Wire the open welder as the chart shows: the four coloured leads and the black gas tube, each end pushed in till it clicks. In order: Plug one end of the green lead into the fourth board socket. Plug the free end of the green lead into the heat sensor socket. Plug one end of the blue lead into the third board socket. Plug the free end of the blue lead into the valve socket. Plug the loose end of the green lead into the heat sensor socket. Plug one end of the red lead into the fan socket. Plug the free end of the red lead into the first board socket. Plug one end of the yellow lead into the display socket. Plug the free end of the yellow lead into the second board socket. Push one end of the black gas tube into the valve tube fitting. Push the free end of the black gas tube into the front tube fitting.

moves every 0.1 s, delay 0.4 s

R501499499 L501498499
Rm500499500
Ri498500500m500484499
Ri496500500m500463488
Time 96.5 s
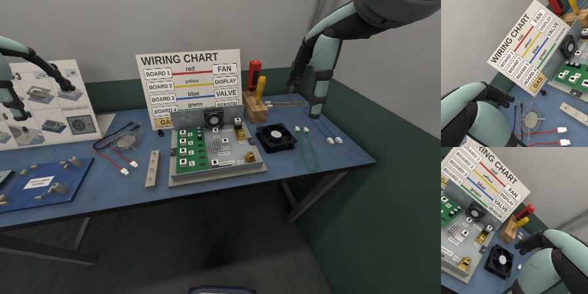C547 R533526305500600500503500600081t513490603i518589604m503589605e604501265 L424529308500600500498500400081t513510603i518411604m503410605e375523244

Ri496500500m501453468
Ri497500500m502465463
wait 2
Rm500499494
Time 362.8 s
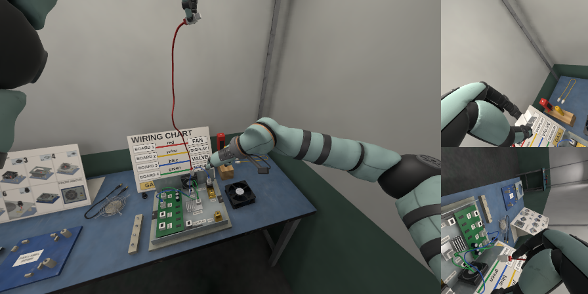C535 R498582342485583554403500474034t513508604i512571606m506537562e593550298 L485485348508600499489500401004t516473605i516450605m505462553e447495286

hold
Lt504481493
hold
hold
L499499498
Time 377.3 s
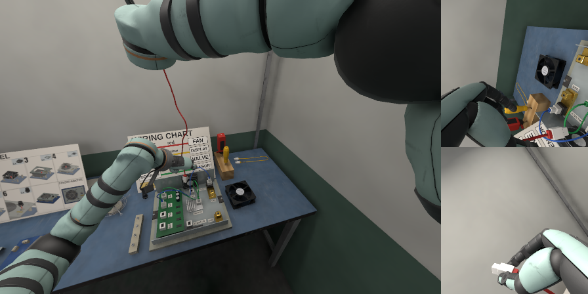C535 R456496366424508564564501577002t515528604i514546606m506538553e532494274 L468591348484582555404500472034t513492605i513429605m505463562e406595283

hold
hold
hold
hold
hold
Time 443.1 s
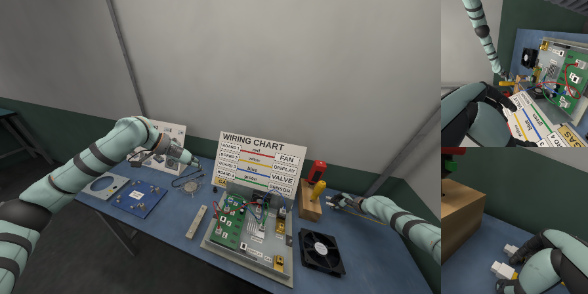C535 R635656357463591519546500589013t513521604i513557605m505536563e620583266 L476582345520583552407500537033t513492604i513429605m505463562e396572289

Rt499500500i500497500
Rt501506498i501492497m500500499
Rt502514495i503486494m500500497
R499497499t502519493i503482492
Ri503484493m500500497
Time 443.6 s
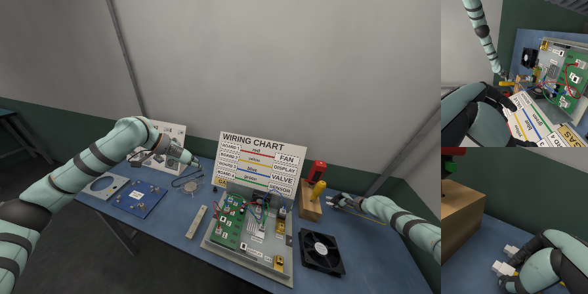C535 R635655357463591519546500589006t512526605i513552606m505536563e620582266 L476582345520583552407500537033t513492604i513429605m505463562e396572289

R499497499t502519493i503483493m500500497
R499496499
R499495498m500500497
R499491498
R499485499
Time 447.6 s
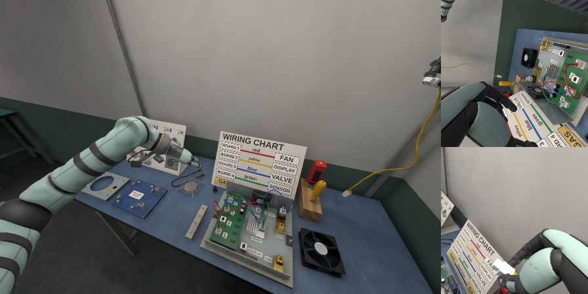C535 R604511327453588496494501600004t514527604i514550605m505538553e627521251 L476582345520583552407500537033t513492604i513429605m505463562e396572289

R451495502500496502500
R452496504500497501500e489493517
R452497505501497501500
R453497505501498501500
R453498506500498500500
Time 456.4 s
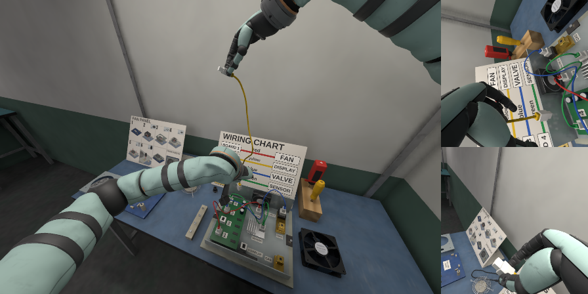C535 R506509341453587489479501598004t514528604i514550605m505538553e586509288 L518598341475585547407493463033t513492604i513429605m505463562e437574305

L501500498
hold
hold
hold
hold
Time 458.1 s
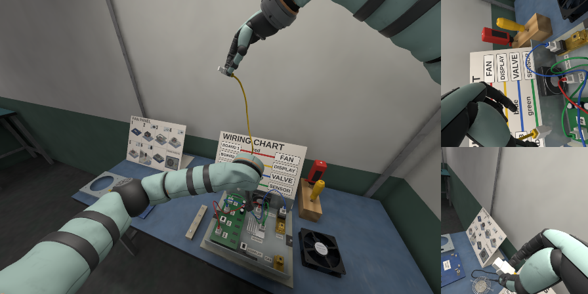C535 R506509341452587489479501598004t514528604i514550605m505538553e586509288 L523601341467585542415492449033t513492604i513429605m505463562e446574305

L492516507502502497500t500499500i500502500m500500501
L495512506t500496500i500505500m500500501
L496508504t500496500
L497505503501500500500i500504500
L498502501t501488498i501512498m500500498
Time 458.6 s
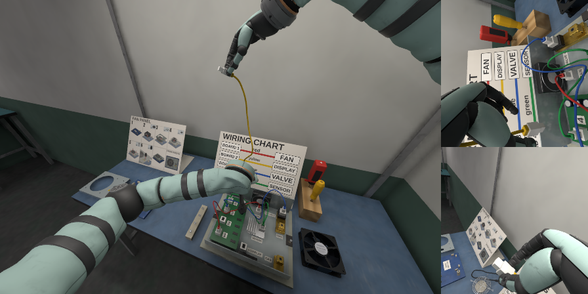C535 R506509341452587489479501598004t514528604i514550605m505538553e586509288 L520609345472585545413497451023t513485604i513436605m505463562e440580303

Lt500498500i500503500m500500499
Lt500501500i500498500m500500501
Lt499501501i499499501m500500501
Lt499497500i499503500
L500499499t500496500
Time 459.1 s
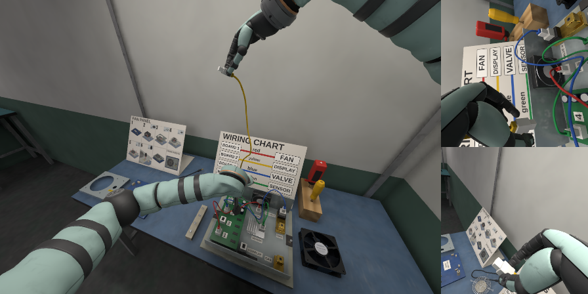C535 R506509341452587489479501598004t514528604i514550605m505538553e586509288 L519613347473584546412499452010t513477604i513445605m505463561e438581302

Lt500495500i500505500
Lt500496500i500504500
Lt500496500i501505500
Lt500496500i501505500
Lt500496500i501505500
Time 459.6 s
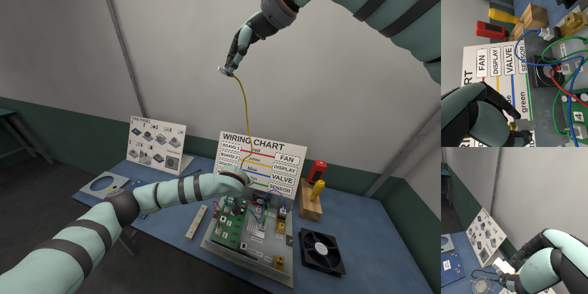C535 R506509341452587489479501598004t514528604i514550605m505538553e586509288 L519613348473584546412499452009t513476604i513446605m505464562e438581302

Lt501494498i501506498
Lt502483494i503517493m500500498
Lt503474488i505526487m500500497
Lt503472488i504527486
Lt503473488m500500497
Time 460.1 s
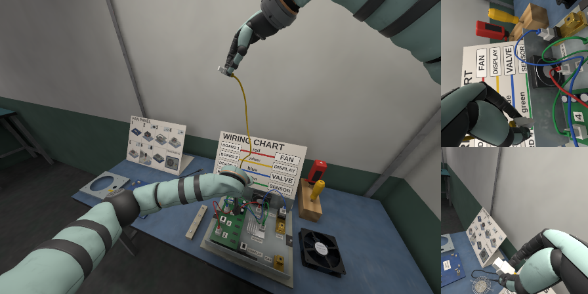C535 R506509341452587489479501598004t514528604i514550605m505538553e586509288 L519613347473584546412499452003t513472605i514451606m505463562e438581302

hold
Lm500500497
hold
hold
Lm500500498
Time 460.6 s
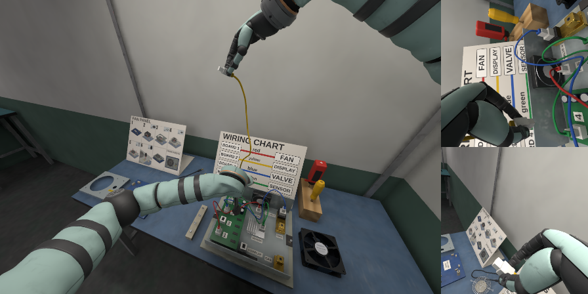C535 R506509341452587489479501598004t514528604i514550605m505538553e586509288 L519613348473584546412499452000t512471604i514453605m505463559e438581302

R500499497 L498496499499500500500
R504503491501497496500 L491488500496499498500
R509507485502494492500 L483477502492497497500m500500498
R513510478502492489500 L477465502488496496500
R516513473503490486500 L476456500485496494500
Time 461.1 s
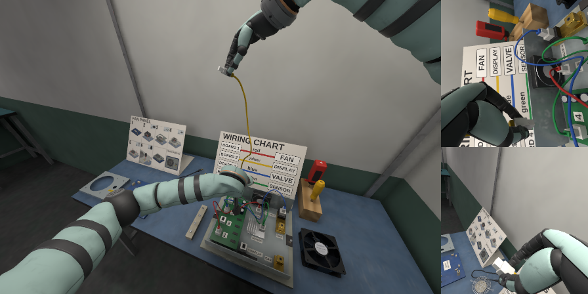C535 R506509341452587489479501598004t514528604i514550605m505538553e586509288 L519613347473585546412498452000t511471604i514453605m505463556e438581302

R517515472503488486500 L481451496484497494500m500499499
R516516472503488486500 L488448493484498494500
R514517473503488486500 L495448489484500493500
R513518475504487487500 L500449485485501493500
R511519476504487487500 L502450484486502493500
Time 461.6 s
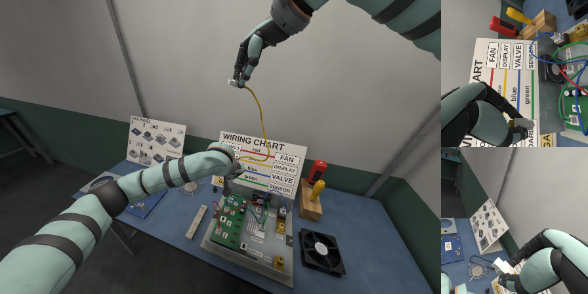C535 R513515330471595489466501594004t513528604i514550605m505538553e594509284 L509596347478594527415495447000t510471604i514453605m505463554e430570305

R510519476504486488500 L505450482487504493500
R508519478505486489500 L508450479488505493500
R507519479505486489500 L510452477489505494500
R505520480506485490500 L512452476489506494500
R504521482507485491500 L513453475490507494500
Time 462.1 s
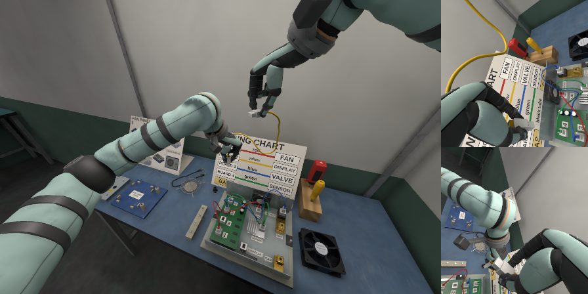C535 R521526317497600493445504584004t513528604i514550605m505538553e602511280 L508569340491600500413493451000t509471604i514453605m505462553e429552307

R502522484507486492500 L513456475491507494500e516479499
R500523485508486492500 L512457474492508494500e515481498
R498525486509486493500 L513459473492508494500e515480497
R495527486509486494500 L513461473493508495500e517482497
R492528488511487495500 L512467476494507495500e516485497
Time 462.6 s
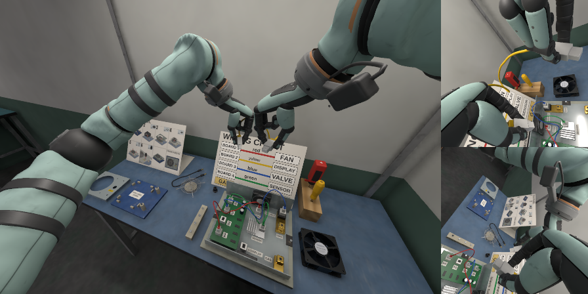C535 R526539307516598509425506566004t513528604i514550605m505538553e607516279 L515544327502598481407494463000t509471604i514454605m505462553e435537307

R488530492513488496500 L510474481495506496500
R481532498513490497500 L505485488
R476535504513492497500e475539534
R478536509511494498500e467585541
R485536514508497500500t502516495i502484494e472600527
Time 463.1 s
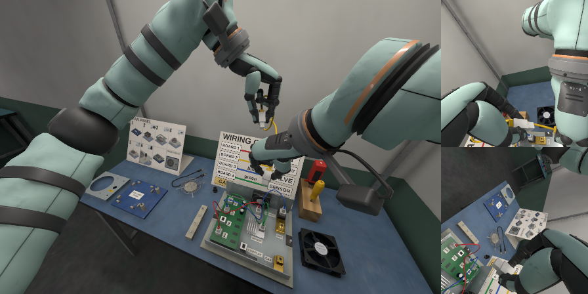C535 R524554302522592533411505546004t513528604i514550605m505538553e607524284 L523523313507594467403499477000t508471604i514454605m505462553e443527305

R495539519505500500500t501507498i501493498e489583504
R504543521t500499500i501500500
R508540518i501501500
R507533514501500500500t500501500i500499500
R504520509t500501500i500500499
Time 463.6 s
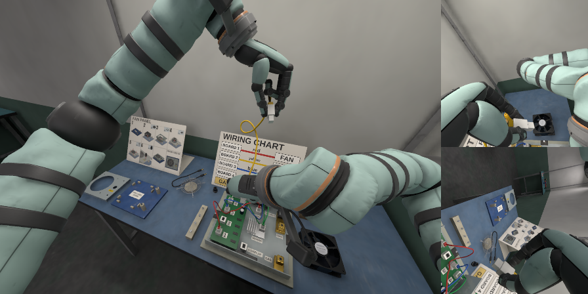C535 R514574307520583552407500536004t514527604i513551605m505538553e595561296 L524521311508594466402500479000t508471604i515454605m505462553e444526304

R501507504t500498500i500502500
Rt500491500i500509500m500499502
Rt499485500i499515500m500498504
Rt499484500i499517500m500498506
Ri499511500m500499506
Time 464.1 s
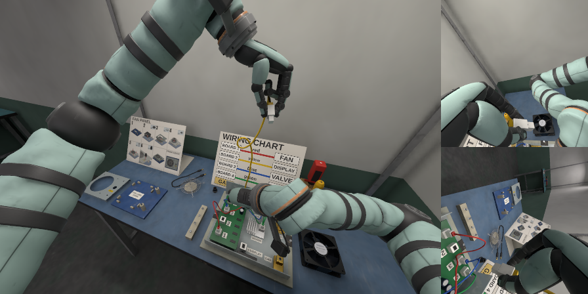C535 R517591316520582553407500536007t514526604i514552605m505538553e598578290 L524521311508594466402500479000t508471604i515454605m505462553e443527305

Ri500505500m500501505
R499499499
Rm500501502
hold
hold
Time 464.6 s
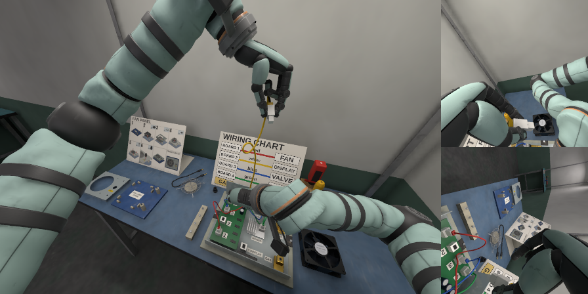C535 R517591316520582553407500536032t512509604i513570606m505535560e599578290 L524521311508594466402500479000t508471604i515454605m505462553e444527305

hold
hold
R498498499
hold
hold
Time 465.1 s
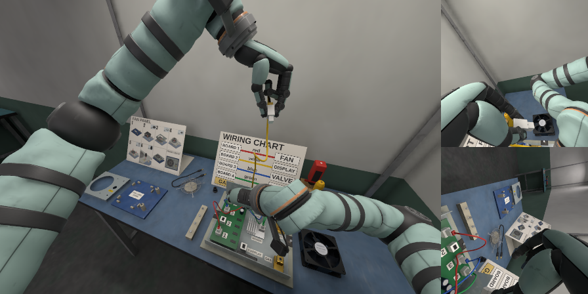C535 R517591316520582553407500536034t512507604i513571606m505537562e598578290 L524521311508594466402500479000t508471604i515454605m505462553e444527305

hold
hold
hold
hold
hold
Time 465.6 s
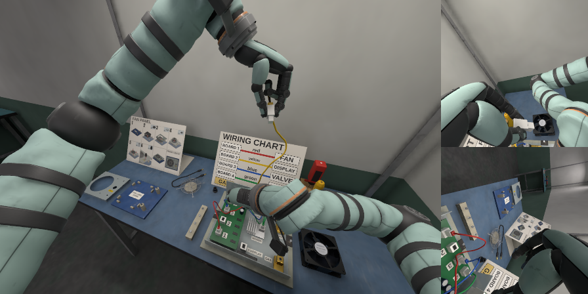C535 R517591316520582553407500536034t512507604i513571606m505537562e598578290 L524521311508594466402500479000t508471604i515454605m505462553e444527305

hold
hold
hold
hold
hold
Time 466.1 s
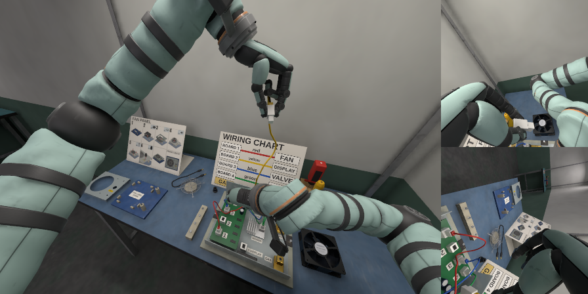C535 R517591316520582553407500536034t512507604i513571606m505537562e598578290 L524521311508594466402500479000t508471604i515454605m505462553e444527305

hold
hold
hold
hold
hold
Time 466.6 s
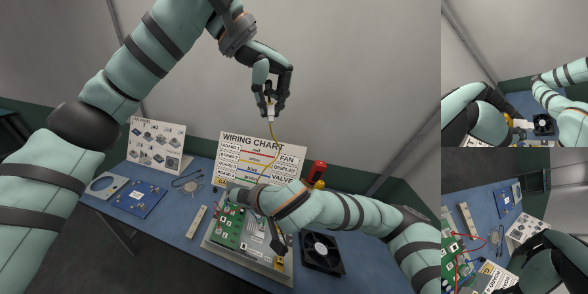C535 R517591316520582553407500536034t512507604i513571606m505537562e598578290 L524521311508594466402500479000t508471604i515454605m505462553e444527305

hold
hold
hold
hold
hold
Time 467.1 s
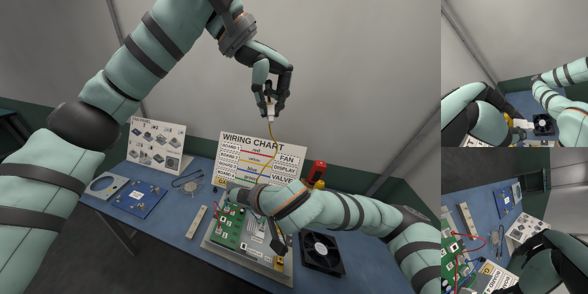C535 R517591316520582553407500536034t512507604i513571606m505537562e598578290 L524521311508594466402500479000t508471604i515454605m505462553e444527305

hold
hold
hold
hold
hold
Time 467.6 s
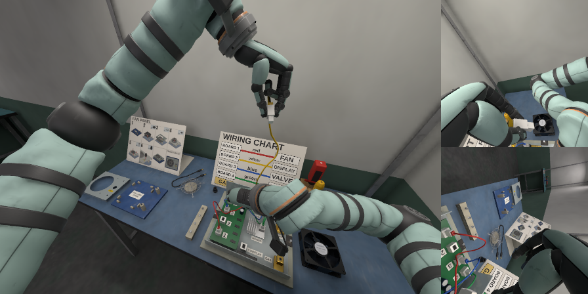C535 R517591316520582553407500536034t512507604i513571606m505537562e598578290 L524521311508594466402500479000t508471604i515454605m505462553e444527305

hold
R500485500500504501500
R501470501500508502500
R501460502499512503500
R502454503499515504500e491454515
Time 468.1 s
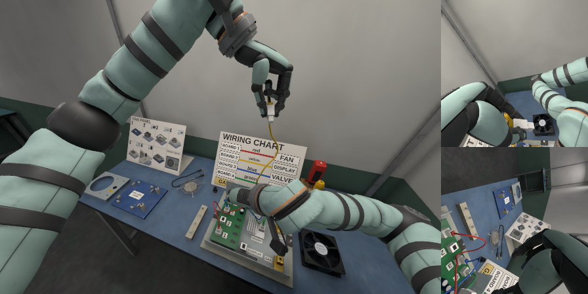C535 R517591316520582553407500536034t512507604i513571606m505537562e598578290 L524521311508594466402500479000t508471604i515454605m505462553e444527305

R502457504499517504500e491453512
R502465504499517504500e492456507
R502476504500517504500e495463503
R503486504500517504500e494471501
R503496504499517504500e494480501
